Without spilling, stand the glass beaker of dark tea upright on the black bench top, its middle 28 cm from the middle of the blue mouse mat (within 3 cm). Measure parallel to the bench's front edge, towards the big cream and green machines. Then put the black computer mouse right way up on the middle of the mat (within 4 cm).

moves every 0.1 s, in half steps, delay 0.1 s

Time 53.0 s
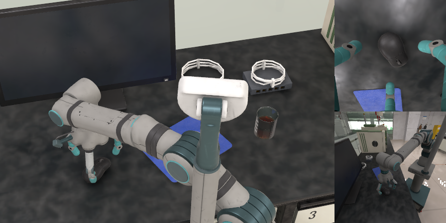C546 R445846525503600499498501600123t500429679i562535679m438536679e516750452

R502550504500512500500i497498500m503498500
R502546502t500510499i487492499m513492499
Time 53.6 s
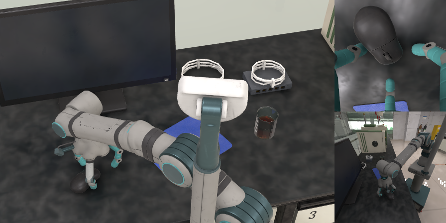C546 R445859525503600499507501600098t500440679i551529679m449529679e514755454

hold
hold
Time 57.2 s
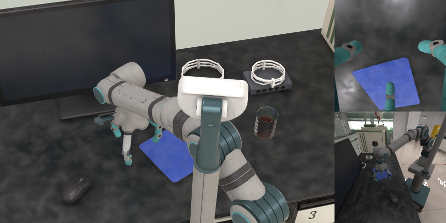C546 R473844540501600497517503599124t500429678i562536678m438536678e530744458

R420498434492492504500
R418504432492492506500
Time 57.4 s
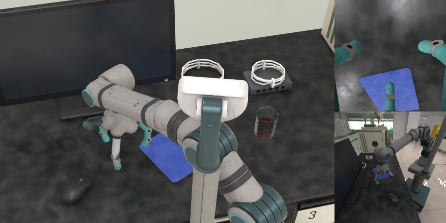C546 R464843533500600494514506599124t500429678i562536678m438536678e527744455

R418502432494492506500
R418504432494492504500
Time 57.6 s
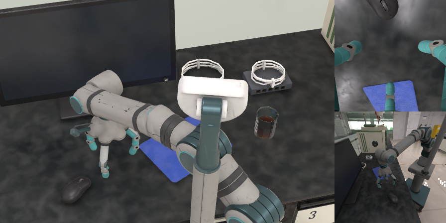C546 R453843523498600491510509599124t500429678i562536678m438536678e522745452

R422506434494494504500
R428504440
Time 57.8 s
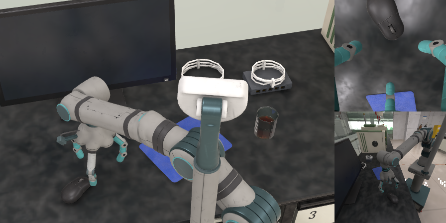C546 R446844518497599490508510599124t500429678i562536678m438536678e520746451

R437502450
R455502463
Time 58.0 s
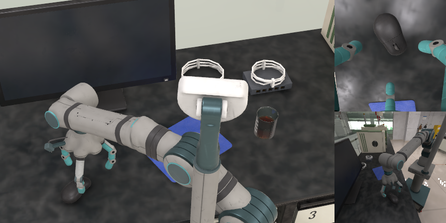C546 R437844510497599489507511599124t500429678i562536678m438536678e515749448

R473500477
R488500490
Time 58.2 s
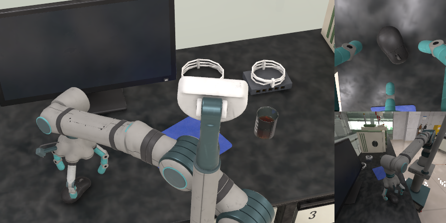C546 R433844507497599489507511599124t500429678i562536678m438536678e514750447

R496500498
hold
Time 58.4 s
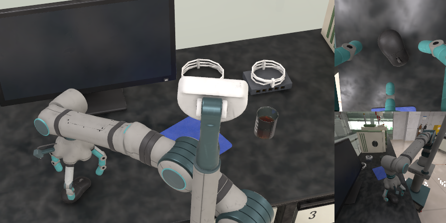C546 R433845507497599489507511599124t500429678i562536678m438536678e514750447

hold
R496514498500504500500t500506500i495497500m505497500
R492530494498510500500e494520502
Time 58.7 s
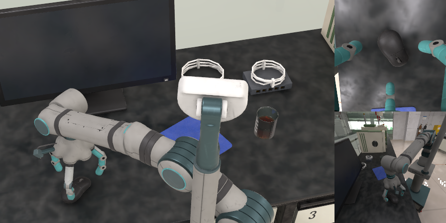C546 R433845507496599489507511599124t500429678i562536678m438536678e514750447

R492546494498510500500e492530502
R492550496500508500500t500503500i496498500m504498500e492528502
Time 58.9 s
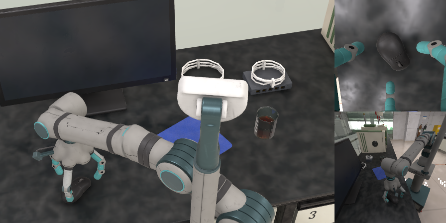C546 R432849506496599488512512599114t500434678i558534678m441534678e513752447

R496548496t500510499i487493499m513493499e492524502
R498534498t500504500i495497500m505497500
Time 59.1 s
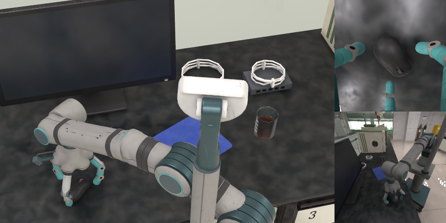C546 R431855506496599488514512598111t500435678i557533678m443533678e512755448

R500516500t500498500i502501500m498501500
Rt500494501
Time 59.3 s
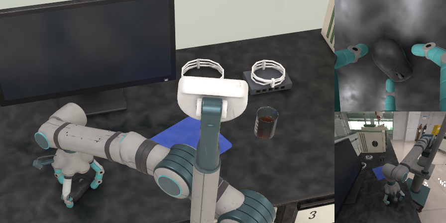C546 R431858506496599488514512598098t500440678i550529678m450529678e511757448

hold
R500500500
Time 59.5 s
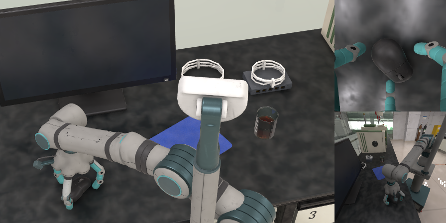C546 R431858506496599488514512598110t500435679i556532678m444532678e511757448

Rt500505500i496497500m504497500
Ri496497500
Rt500505500i496498501
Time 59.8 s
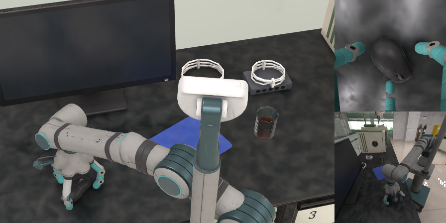C546 R431858506496599488514512598109t500435679i556532678m444532678e511757448

Rt500505500i496498500m504498500
Rt500505500i496498500m504498500
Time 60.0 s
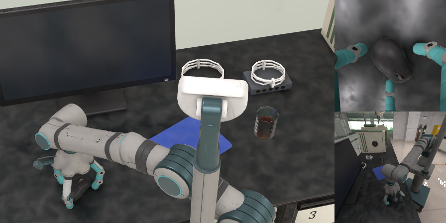C546 R431858506496599488514512598101t500440679i553530679m447530678e511757448

Rt500505500i496498500m504498500
Rt500505500i496498500m504498500
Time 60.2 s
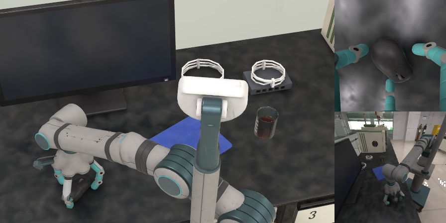C546 R431858506496599488514512598097t500443679i551529679m449529678e511757448

Rt500505500i496498500m504498500
Rt500505500i496498500m504498500
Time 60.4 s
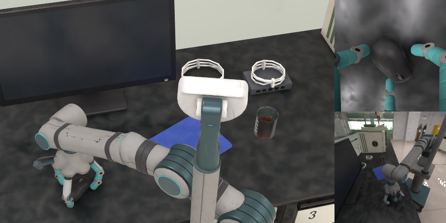C546 R431858506496599488514512598092t500445679i548528679m451528679e511757448

Rt500505500i496498500m504498500
Rt500505500i496498500m504498500
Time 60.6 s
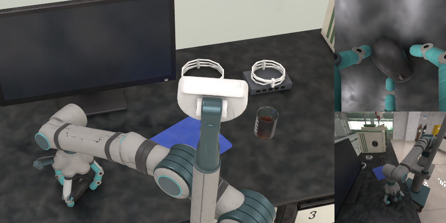C546 R431858506496599488514512598086t500448679i546527679m453527679e511757448

Rt500505500i496498500m504498500
Rt500505500i496498500m504498500
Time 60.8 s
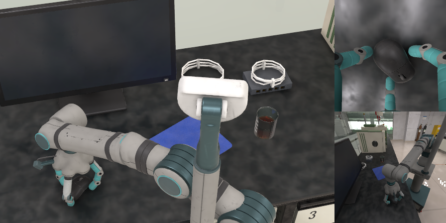C546 R431858506496599488514512598080t500452679i544525679m456525679e511757448

Rt500505500i496498500m504498500
Rt500501500i496497500m504498500
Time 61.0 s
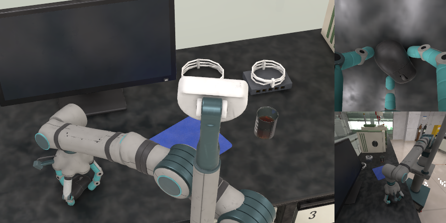C546 R431858506496599488514512598076t500454679i542524679m458524679e511757448

Ri501500500m504498500
Rt500504499i497498499m502499499
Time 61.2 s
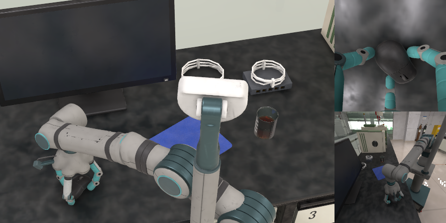C546 R431858506496599488514512598074t500455679i541524679m459523679e511757448

Rt500509497i491494497m508496497
Rt500514496i484491495m513493496
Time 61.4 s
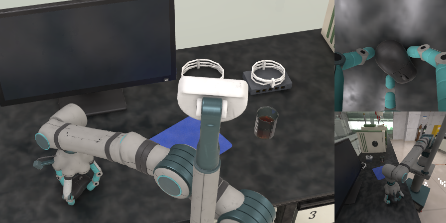C546 R431858506496599488514512598073t500455679i542524679m461523678e511757448

Rt500513496i482489494m513493496
Ri482488494m510495497
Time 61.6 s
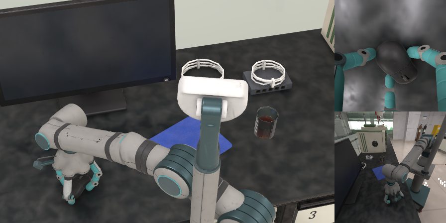C546 R431858506496599488514512598067t500458678i541525679m464519677e511757448

Ri483487494m508498498
R500498500i485487495m508500498
R502490502
R502480502
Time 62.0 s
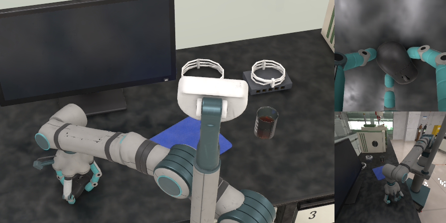C546 R431858506496599488514512598066t500459678i541525679m465518677e511757448

R502470502i485486494m508500498
R502464502
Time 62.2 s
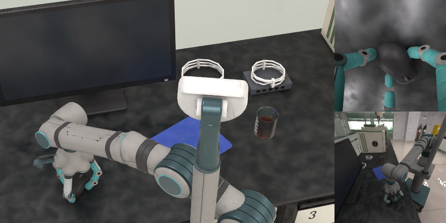C546 R431856506496599488514512598066t500459678i541525679m466518677e512757448

R502468504i485485494m509501498
R502476502
